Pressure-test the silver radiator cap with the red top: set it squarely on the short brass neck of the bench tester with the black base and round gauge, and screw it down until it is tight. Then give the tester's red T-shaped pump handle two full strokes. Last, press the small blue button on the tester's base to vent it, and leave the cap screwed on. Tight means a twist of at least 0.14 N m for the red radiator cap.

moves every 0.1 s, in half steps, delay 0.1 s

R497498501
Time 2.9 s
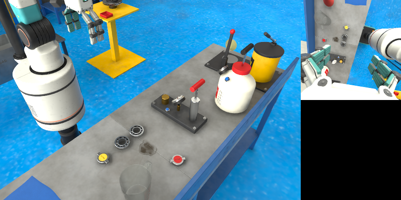C543 R441595431500600500426500567120e348522508

R511506491498502499500
R532518478498506496500
R554530467498508496500
R568540457498510496500
R573548453496512495500
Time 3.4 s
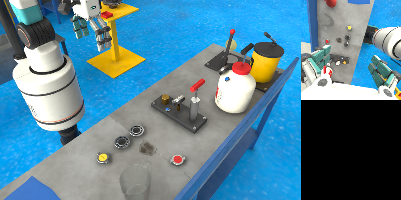C543 R450601426502600498429502571120e354521504

R574552456496512492500
R570552461496512492500
R569554463496512492500
R567558463496512492500
R564562466496510492500
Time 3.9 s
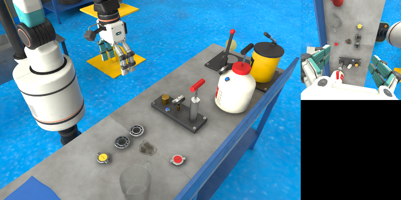C543 R471617414507600495439509578120e373521489

R564564471497510493500
R564566471497512493500
R561568471496512492500
R557570476497512491500
R555572480498512492500
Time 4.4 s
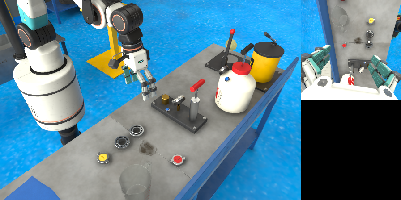C543 R489636405512599491448514584120e391526476

R552574480498510492500
R554578481498510492500
R550580483498512492500
R548582487498512492500
R544582489498510492500
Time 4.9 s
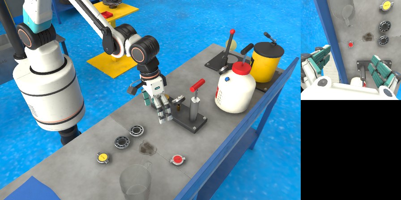C543 R505660399518598488460519590120e408536465

R540584491498510492500
R538586494498512492500
R536588498500512493500
R533588501500510493500
R528590502500510490500
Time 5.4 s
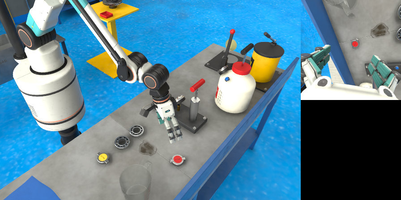C543 R517685398524596484471522593120e425551457

R525590503500510490500
R521582505500510493500
R514568507502508494500
R505542506
R499514502501502498500
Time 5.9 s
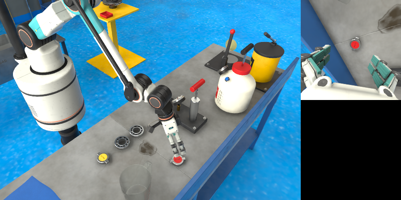C543 R524708399529594482481524595120e437567451

R497498501
hold
hold
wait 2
R496494499
hold
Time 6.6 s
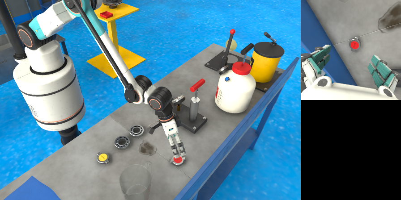C543 R524709399529594482482524596120e438569451

hold
R498498499500500500464
R499508497504500505500
R502522497508502513500
R506536495512502518500
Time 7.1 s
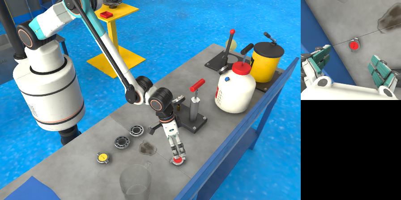C543 R524711399526595484482521596115e438570450

R509544494514502522500
R506546495515502525500
R504546498515502525500
R501544498512502521500
R500540500508502513500
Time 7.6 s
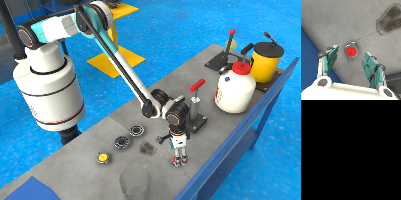C543 R526724397504600497481504598084e445587446

R498532499504502505500
R497524501
R497512501500500500500
hold
hold
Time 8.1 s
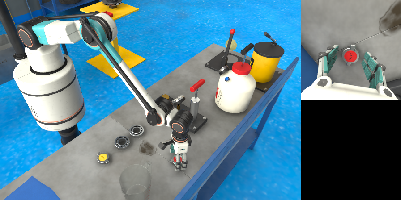C543 R526731397500600500482500598084e448597445

hold
R496496499500500500460
R496496499500500500460
R498496499500500500460
R498496499500500500460
R497498501500500500490
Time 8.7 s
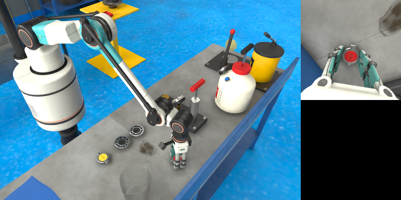C543 R526731397500600500482500598054e448597445

R497498501500500500490
R497482501500500500490
R497456501500502500500
R497428501500508500500
R497404501500514500500
R496394502500516500500
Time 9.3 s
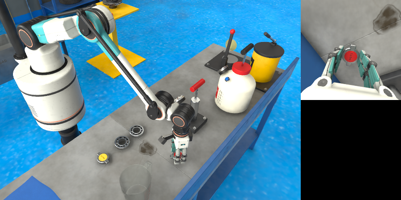C543 R526720397499600500486500599054e447590446

R494394508501518498500
R491402523501518498500
R485410543500518500500
R479426563500518500500
R471448582500518500500
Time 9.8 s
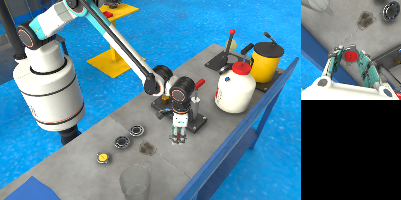C543 R524693405500600500503500600054e439569452

R468470592500518500500
R468484597500518500500
R468492597502518501500
R468494597502518501500
R466496598502518501500
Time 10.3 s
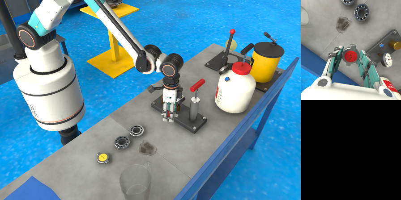C543 R516688431500600499521500598054e433554466

R466496598502518501500
R471498599502518501500
R480502600502518501500
R494510600502518501500
R508518598502518501500
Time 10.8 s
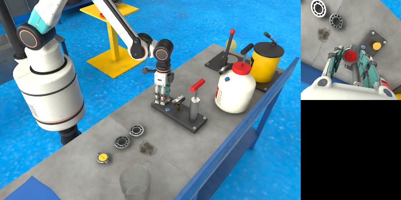C543 R509688459500600499538501592054e430547478

R523528594501518498500
R538534586501518498500
R542534573503516499500
R539530556503512499500
R525518534501508498500
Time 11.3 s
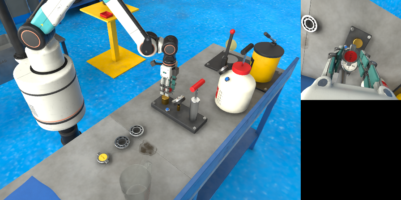C543 R519697482500600500553500585054e438553489

R510504514
R499498502
R497496498500500500500
hold
R491504506
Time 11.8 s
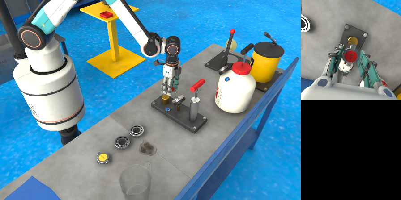C543 R521699485500600500555500583054e441556491

R478518514
R471528517
R471534517
R477534513
R485530507
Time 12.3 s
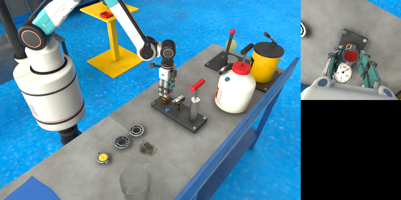C543 R516707489500600500555500583054e443559493

R491524503
R494518501
R497512501
hold
hold
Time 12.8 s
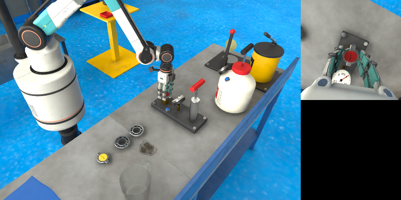C543 R515712490500600500555500583054e446563493

R496502499500524500500
R497502501500548500500
R497502501500562500500
R497502501500574500500
R497502501500586500500
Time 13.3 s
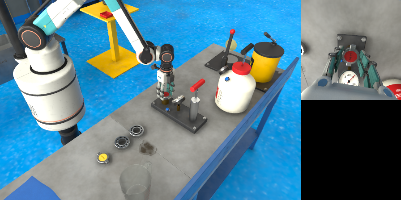C543 R515712490500600500582500557054e446563493

R496502502500592500500
R496502502500594500500
R496502502500594500500
R496502502500588500500
R496502502500580500500
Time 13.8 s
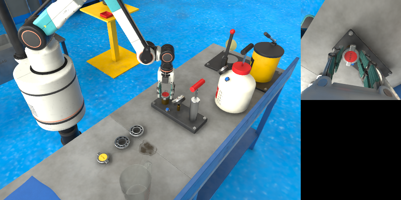C543 R515713490500600500596500473054e447563493

R496500502500568500500
R496500502501554498500
R494500501500534500500
hold
hold
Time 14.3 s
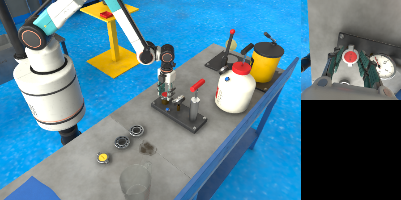C543 R515713490500600500574500432054e447563493

hold
R493500503500502500515
hold
hold
hold
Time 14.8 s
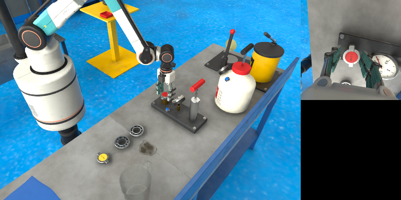C543 R515713491500600500573500431069e447563493

R498482499
R498456499
R502430494501500496500
R512412486500500490500
R520406478497498486500
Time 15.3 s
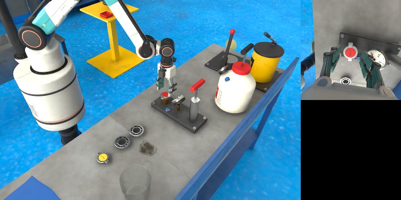C543 R516702490502600500572498431069e442557493

R529406472496498485500
R535408466496498485500
R538410463497498483500
R538412458497498483500
R539414457497498483500
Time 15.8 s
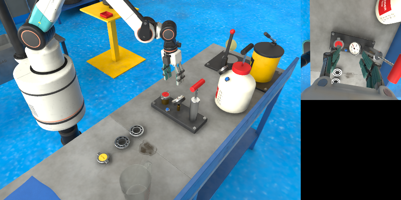C543 R525677481515599497573487433069e428543491

R544422450495498482500
R550432442494498484500
R556452436496498485500
R560480434496498485500
R554510442496498488500
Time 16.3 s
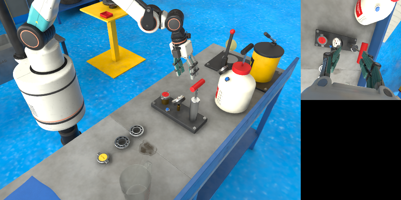C543 R538660468527596495572476434069e421539487

R540534462497498491500
R528544480
R518540491
R509526497
hold
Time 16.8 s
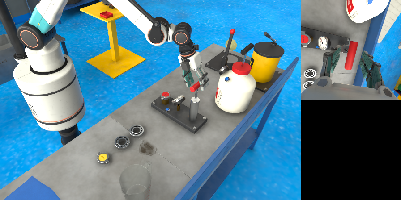C543 R549670458533594493571470436069e431547483

hold
R496496499
hold
R497498501500500500460
R497496501500500500460
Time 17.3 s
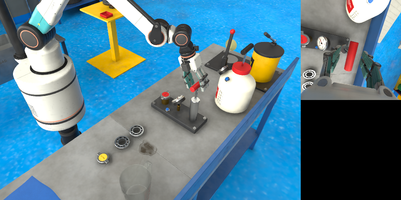C543 R549671458534594493571470436069e432548482

R497496501501500498460
hold
R496496499500500500460
R496496499500500500465
hold
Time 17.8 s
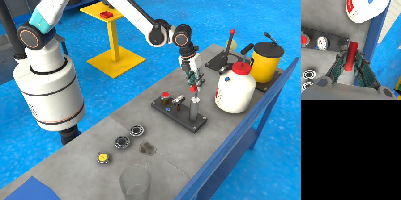C543 R550671458534594493571470436025e432548482

hold
R496508499
R496528499
R496550499
R496566499
R496564499
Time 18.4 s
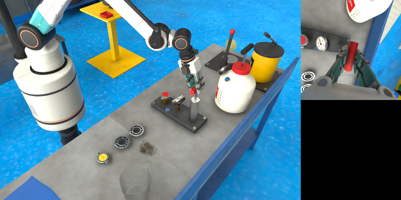C543 R550677458534594493571470436024e435551482

R496546499
R496526499
R496514499
R496500499
R496478499
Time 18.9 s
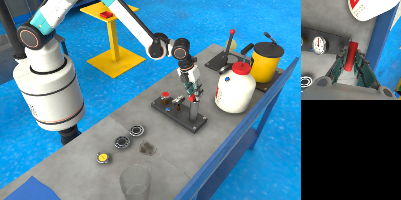C543 R550686458534594493571470436025e439556481

R496452499
R496434499
R496438499
R496458499
R496476499
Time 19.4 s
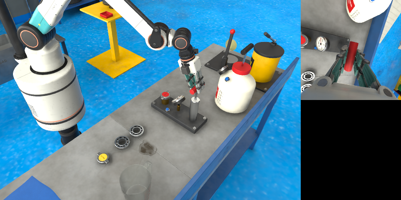C543 R550673458534594493571470436024e433549482

hold
R496506499
R496528499
R496552499
R496568499
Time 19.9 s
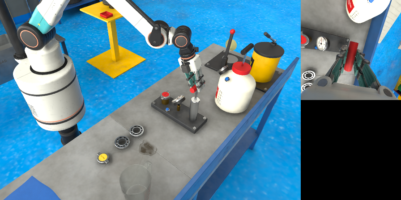C543 R550674458534594493571470436024e433549482

R496562499
R496546499
R496526499
R496514499
R496498499
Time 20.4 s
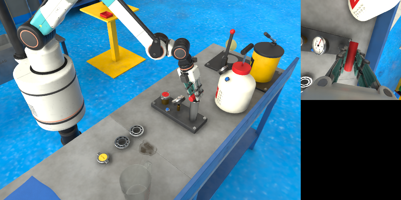C543 R550686458535594493571470436025e439556481

R496476499
R496452499
R496436499
R496440499
R496460499
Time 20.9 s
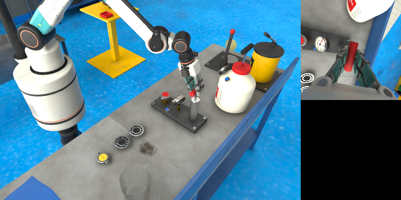C543 R550676458534594493571470436024e434550482

R496478499
hold
hold
R496496499499502502520
hold
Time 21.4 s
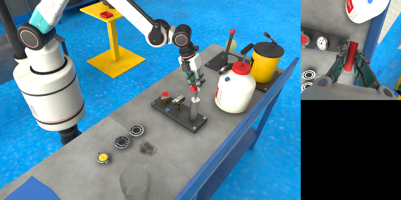C543 R550671458534594494571470436024e432548482

R494496501500500500500
hold
hold
hold
R497494501
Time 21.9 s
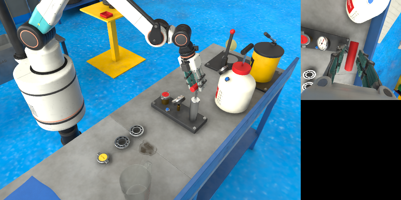C543 R549671458534594493571470436045e432548482

R490474500
R478454504500502500500
R459450511502508504500
R443458519506514509500
R437482525509520511500
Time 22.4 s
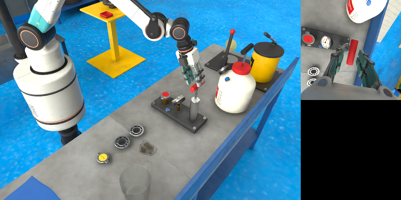C543 R545663459532594493569472434045e426543484

R435506528510524514500
R432518528510526517500
R432522528510526517500
R433526527509526516500
R436532526508526517500
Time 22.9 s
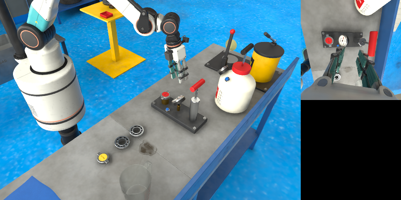C543 R527665467518598496555487418045e420538486

R444542525506528519500
R455550520506526519500
R472550510504522515500
R486542503503518509500
R494522501503510507500
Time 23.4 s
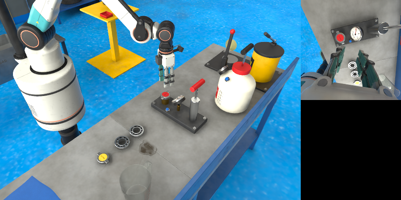C543 R514677473503600499535498406045e424541487

hold
hold
hold
hold
R497522501500500500460
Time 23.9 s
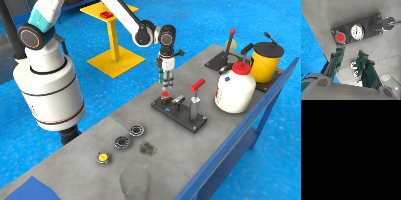C543 R514680473500600500530500405045e427543486

R497548501500500500460
R498568499500500500460
R498580499500500500466
R498584499
R497582501
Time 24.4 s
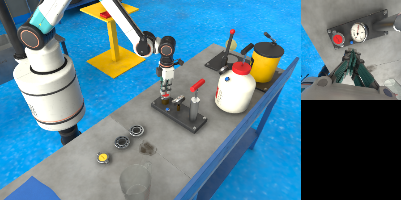C543 R514695473500600500530500405000e436552485

R497576501
R497566501
R496554499
R496544499
R498534499
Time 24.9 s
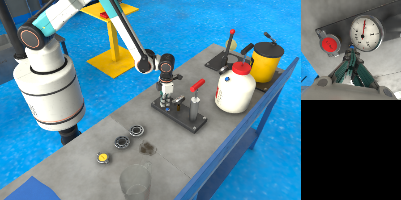C543 R514716473500600500530500405000e448566483

R498526499
R498518499
R497512501
R497506501
R497500501
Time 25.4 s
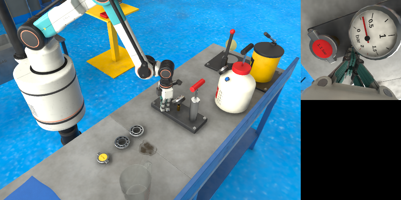C543 R514723473500600500530500405000e451572483

R497478501
R497448501
R497422501
R496410499
R497408501
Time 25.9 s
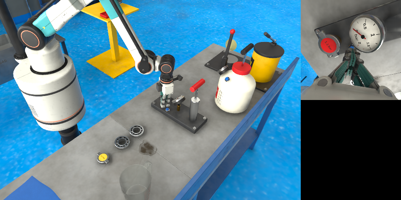C543 R514714473499600500530500405000e446564483

R498412499
R498426499
R497444501
R497468501
hold
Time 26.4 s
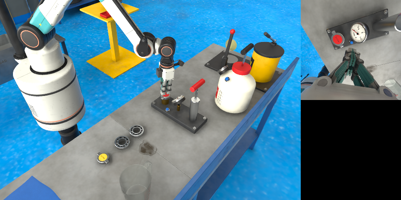C543 R514693473499600500530500405000e435550485

hold
hold
R484482501501500498540
R473464504501500498540
R461448504498500499540
